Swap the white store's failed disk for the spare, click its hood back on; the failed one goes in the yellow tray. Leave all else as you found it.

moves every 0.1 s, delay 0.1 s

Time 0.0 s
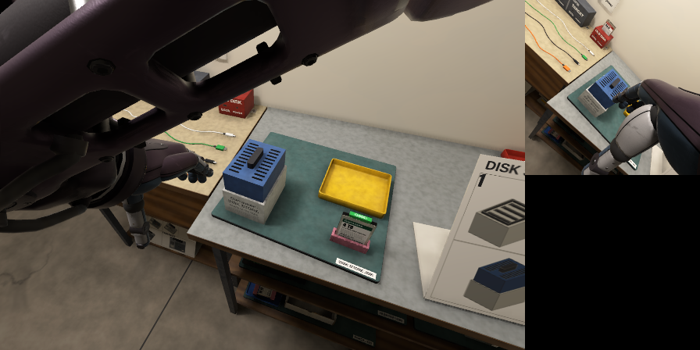C546 R469558299500600500524500597081t513490603i518589604m503589605r489590602l476588586e528491274

hold
B499505505
B496517516
B493532530
B490544540
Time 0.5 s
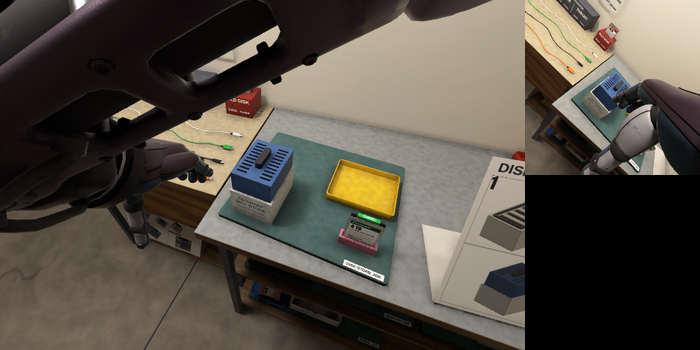C546 R468558299499600500524500597081t513490603i518589604m503589605r489590602l476588586e528491274

B489548544
B490543540
B492534531
B496517517
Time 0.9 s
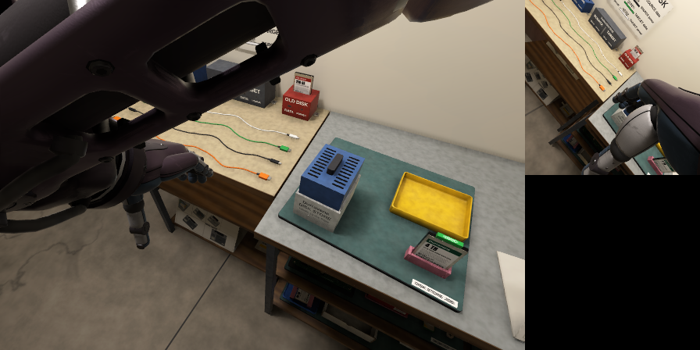C546 R469558299500600500524500597081t513490603i518589604m503589605r489590602l476588586e532491273

hold
hold
hold
hold
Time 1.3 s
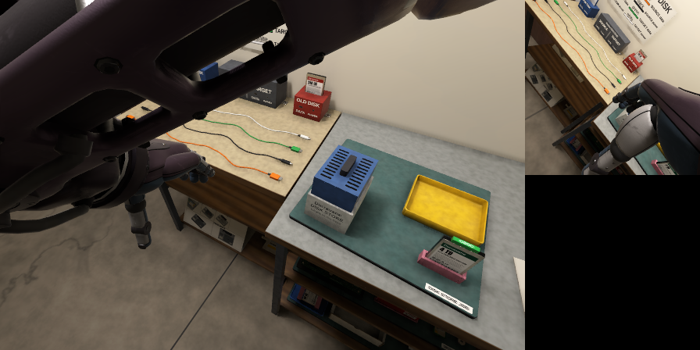C546 R469558299499600500524500597081t513490603i518589604m503589605r489590602l476588586e527491274

hold
hold
hold
hold
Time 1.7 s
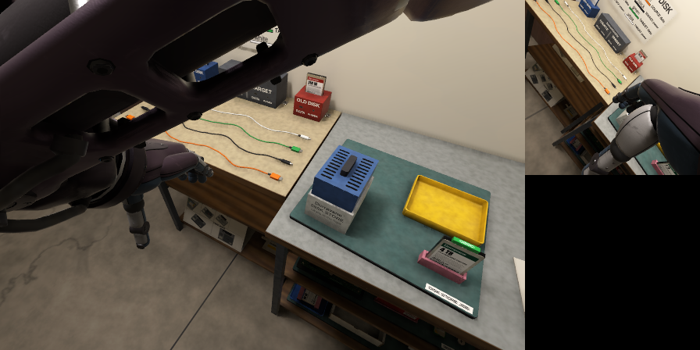C546 R469558299500600500524500597081t513490603i518589604m503589605r489590602l476588586e528491274

hold
R499499502500503503500
R499498504499507506500
R500497507498512510500
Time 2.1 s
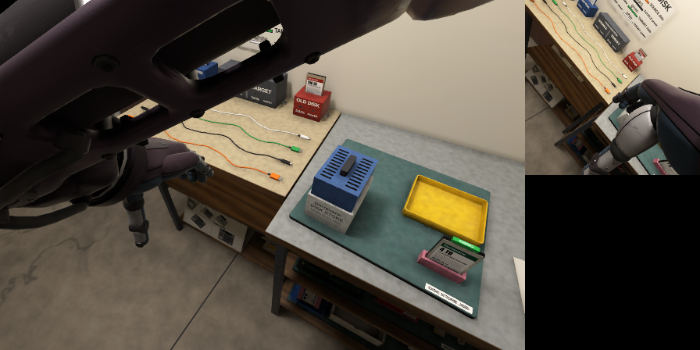C546 R469558299497600500527501596081t513490603i518589604m503589605r489590602l476588586e528491274

R500496511498517514500
R501494515498521518500
R502493518497526521500e517507510
R504493522495532525500e520510512
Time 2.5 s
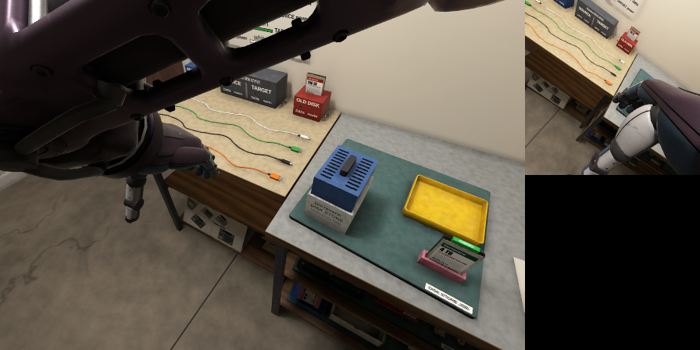C546 R468555306470595501554516582081t513490603i518589604m503589605r489590602l476588586e534493277

R507493526494536527500e521510512
R511493530493541528500e523511512
R515493534492546529500e525513512
R520495536490549530500e526515511
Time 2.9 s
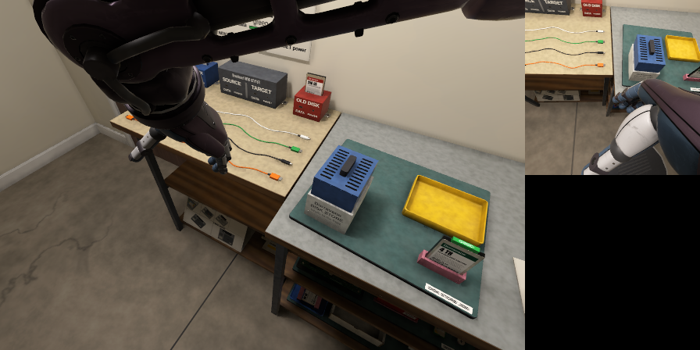C546 R472552319440577519577551537081t513490603i518589604m503589605r489590602l476588586e543498283

R526498537488553530500e528517511
R532502538486556530500e529519510
R535506537484557529500e529520509
R540511536482559528500e529522508
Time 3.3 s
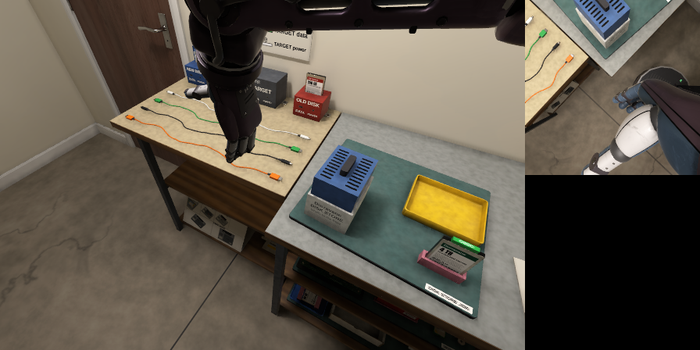C546 R483551334438559552556580476081t513490603i518589604m503589605r489590602l476588586e552503286

R544515533480561527500e529524507
R546519529478561526500e529525505
R546523524477559525500e528525503
R546526520476558523500e526525501
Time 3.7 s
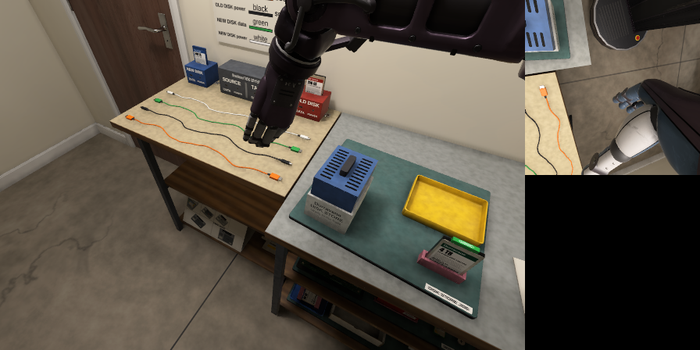C546 R505560350479564574468567433081t513490603i518589604m503589605r489590602l476588586e568516289

R545527516476556521500e524524500
R543527512476553520500e524524498
R540527509476550518500e521523497
R537527507477547517500e519522496
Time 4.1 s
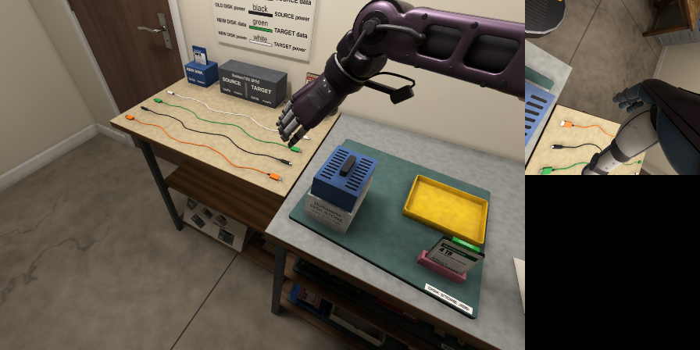C546 R525573355508586550410528466081t513490603i518589604m503589605r489590602l476588586e577527289

R534525504479543516500e518520496
R530523503481538514500e516517494
R526520501483533512500e513515495
R522518501485528510500e511514495
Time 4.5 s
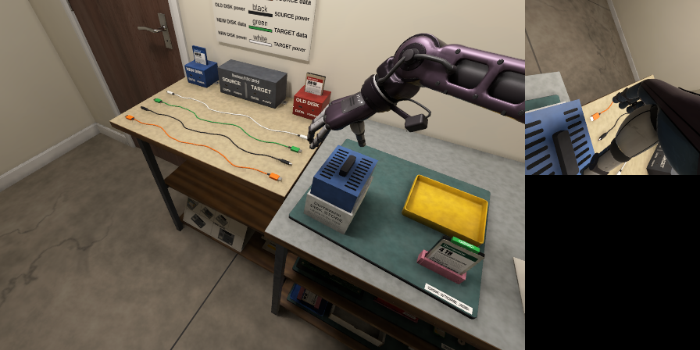C546 R538583356508598516402505518081t513490603i518589604m503589605r489590602l476588586e584534287

R517514500488523508500
R513510500491518506500
R508507499494511504500
R504503499497506502500
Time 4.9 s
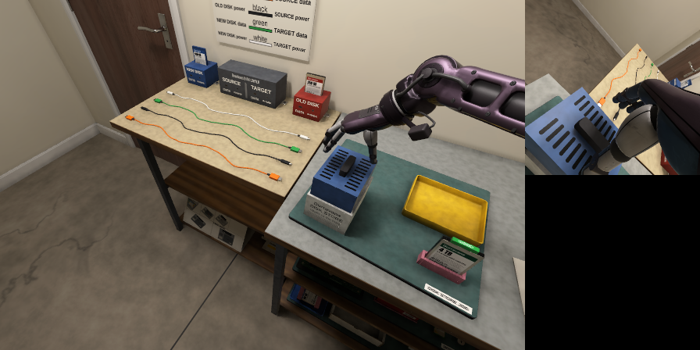C546 R544588356501600502409500542081t513490603i518589604m503589605r489590602l476588586e586537286

hold
hold
R498500499
hold
R499501499t500507501i500492501m500492500r500492500l500494503
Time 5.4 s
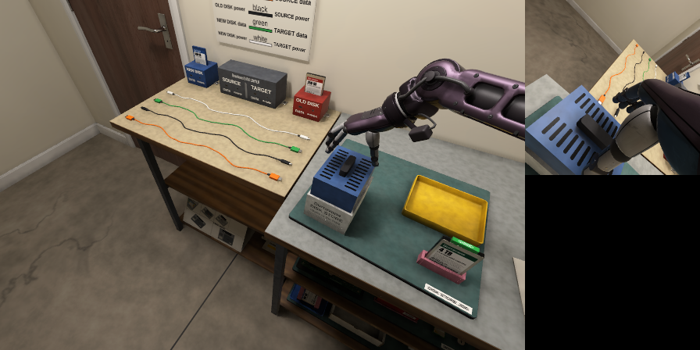C546 R545589356500600500411500545081t513490603i518589604m503589605r489590602l476588586e587538286

R499505499t500511501i500488501m500488500r500488500l500491504
R499510498t500513501i500487500m500488500r500488500l500492504
R499513499t500512500i500489500m500488500r500488500l501493503
R499513499t500511500i500488500m500488500r500488500l501484502
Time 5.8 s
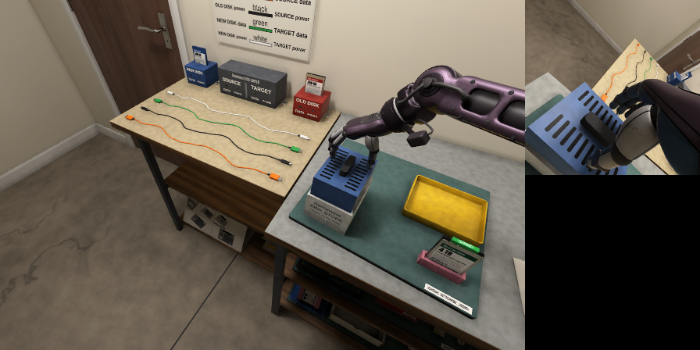C546 R545593356500600500411500545058t513504605i518573605m503575605r490575602l476578590e587540286

R498510499t500512500i500488500m500488500r500488500l500485501
R499505499t500511500i500488500m500488500r500488500l500489500
Rt500510500i500495500m500495500r500495500
Rt500503500i500496500m500495500r500495500l500497500
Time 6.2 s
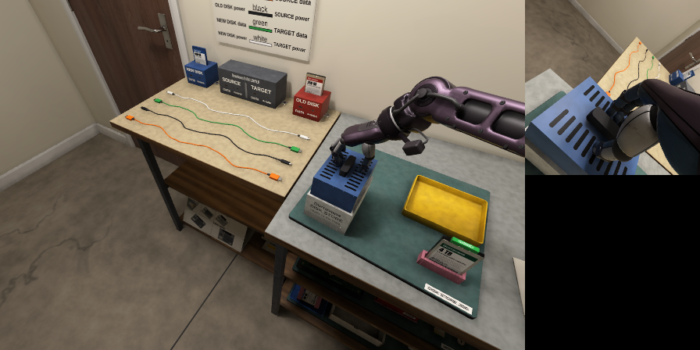C546 R545596355500600500411500545032t513516605i518560605m503562605r490562602l477563592e588541286

Rt500505500i500496500m500495500r500495500l500495500
R498500500t500510500i500495500m500489500r500489500l500490500
Rt500508500i500494500m500495500r500494500l500495500
Ri500494500m500494500r500495500l500495500
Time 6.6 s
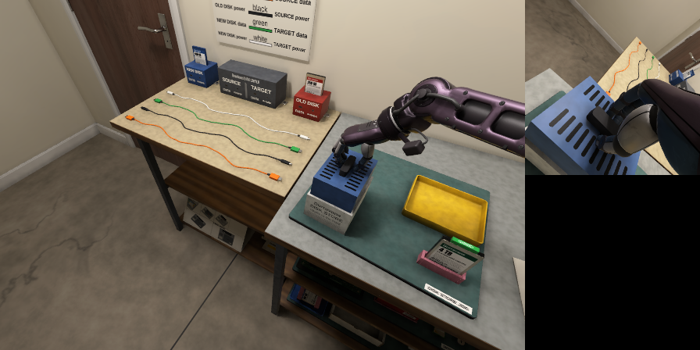C546 R545596356500600500411500545016t513526605i518555606m503553606r490552602l477554592e587542286

Rt500501499i500499499m500498499r500495500l500495500
Rt501508497i500496498m500497498
Rt501516494i500492497m500496498r500497499
R500499499t502521492i499488497m500494498r501495498
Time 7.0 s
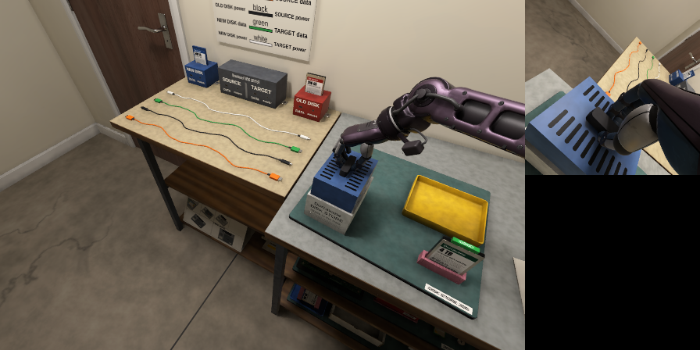C546 R545596356500600500411500545012t513528604i518553605m503552605r489550603l477549592e587542286

Ri499489496
Ri499488496m501493497
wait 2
R499498499
R499496499500501500500
R499494499
R499491499
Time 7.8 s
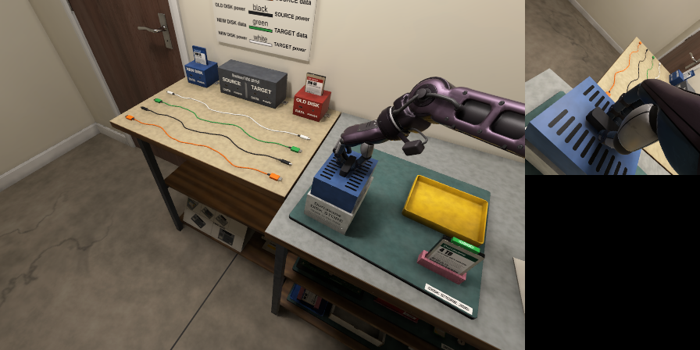C546 R545596355500600499411500545011t513529604i517553605m504552605r490550603l477549592e588541286

R498483498
R498477497
R499468498
R502463497
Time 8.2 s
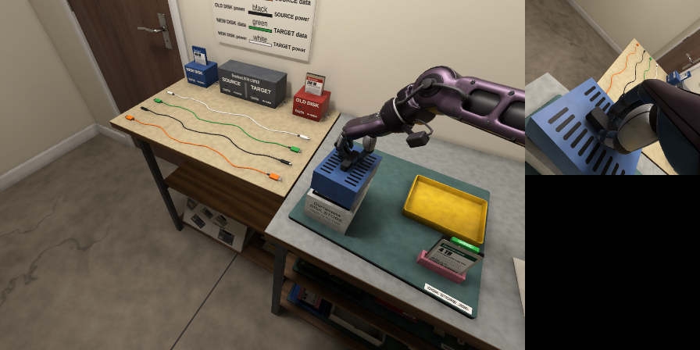C546 R545588355500600500411500545011t515528604i517553605m504551605r490548602l477549592e588537285

R509468489t499520492m500495498
R517478480
R527488472
R535496467
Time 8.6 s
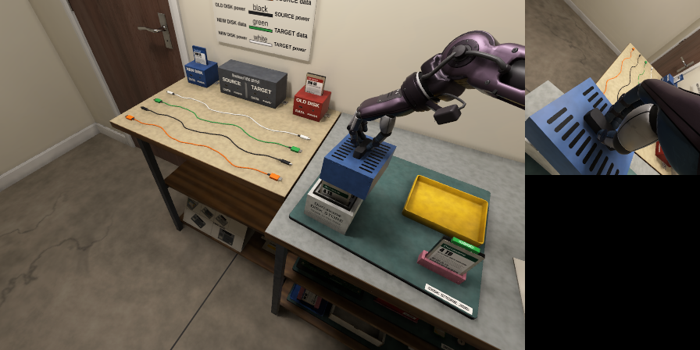C546 R549577351500600500411500546011t514529604i517553605m504551605r490547602l477549592e592532280

R537501464
R534506464
R525520470
R516534480
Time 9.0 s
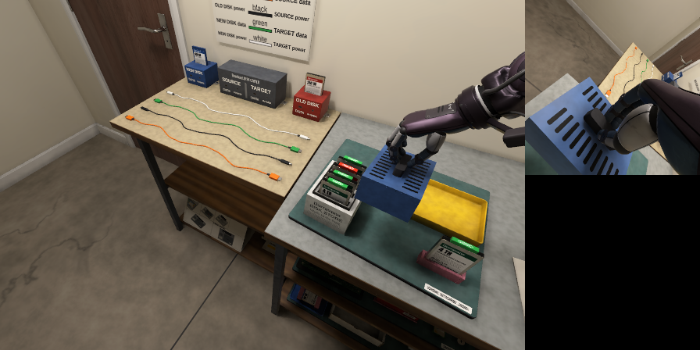C546 R564578337500600500411499546011t514529604i517553605m504551605r490546602l477549592e603533265

R508543489
R502547495
R500549498
R499547498t498520492m500494498r500499500
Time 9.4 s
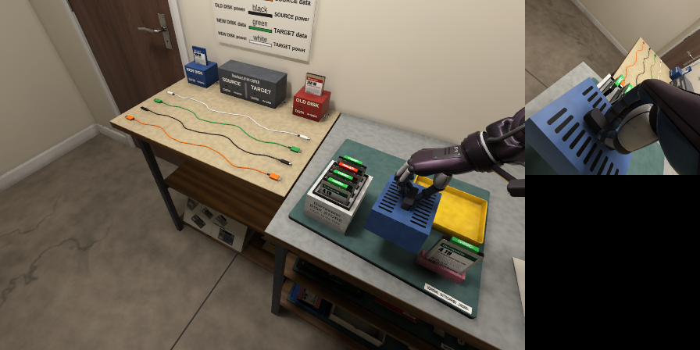C546 R569595332500600500411500546011t514529604i517553605m504551605r490546602l477549592e608541261

R498539498
R497530499
R497519500
R498512500
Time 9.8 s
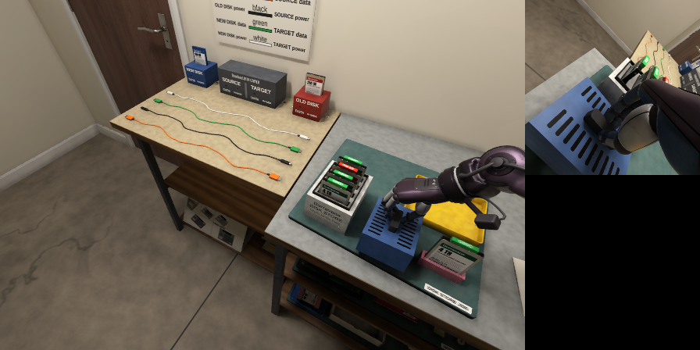C546 R569612331500600500411500545011t513528604i517552605m504551605r490546601l477549592e607549263

R500510501i501490497r499501501
hold
Ri500491497r499503502
R502507504
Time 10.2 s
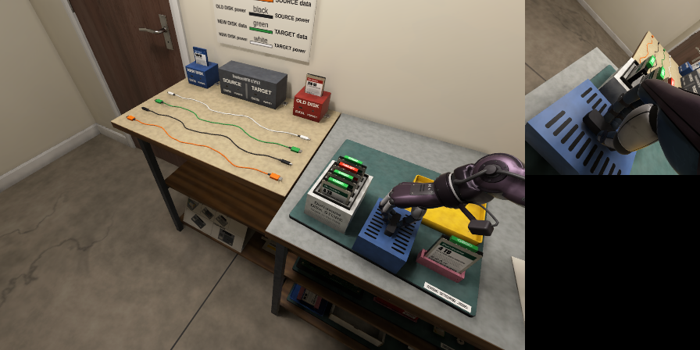C546 R569614332500600501411499545011t514528604i518552605m504550605r490546600l477549592e608550264

Rt498516494i499493497m500497498r500502501
Rt499506498i500498499m500499499r500501501
R501505503t500499500i501501500m500501500r500501500l500501500
R501504503t500497500i501503500m500503500r500503501l500504500
R501501503t499499500i500502500m500502500r500502501l500502500
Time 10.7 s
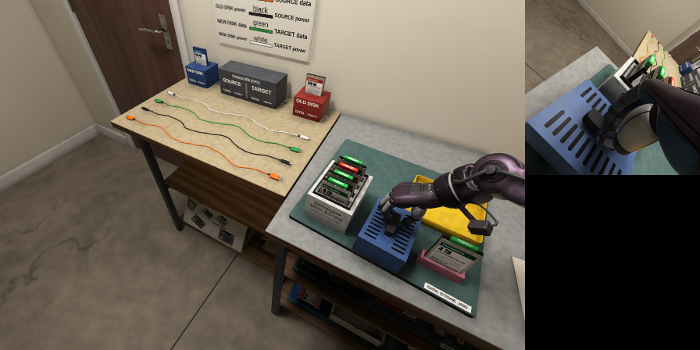C546 R569614332500600501411499545013t515526604i518553605m504551605r490546599l477549592e608550264

R500490502t499498500i500503500m500503500r500503501l500504500
R499477501t499494500i500506501m500507501r500509501l500508500
R498464501t499482500i500518501m500516501r500520502l499517501
R495457504t499495500i499505500m500505500r500509501l500513500
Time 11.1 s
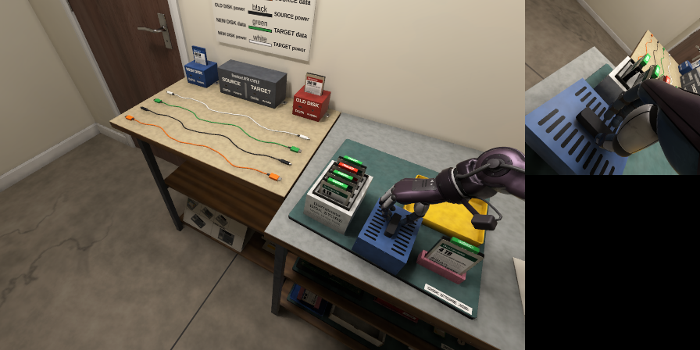C546 R569609332500600500411500545025t514521605i519559606m504557605r490555601l476557592e607547262

R489460514500502500500t499488500i499511500m500512500r500513500l500513499
R482471525500503500500t499498500i499502500m500503500r500504500l501505499
R473485534500504500500t500486500i500514500m500515500r500515500l501509498e479489531
R467496538500505500500t500494500i500507500m500504500r500505500l501503500e473492537
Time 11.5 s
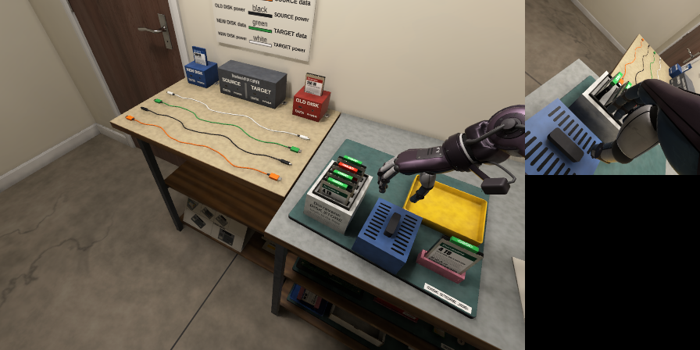C546 R563594340499600500412500548047t513510605i517570606m504569606r490569602l476572592e602540271

R466501540500505500500t500487499i500513499m500514499r500514500l500510496e470499537
R469503538500505500500i500507499m500509499r500509500
R476503529501504500500t500488498i500510498m500513499r500511500l500510495
R484502518501503500500m500508500r500507500l499508496
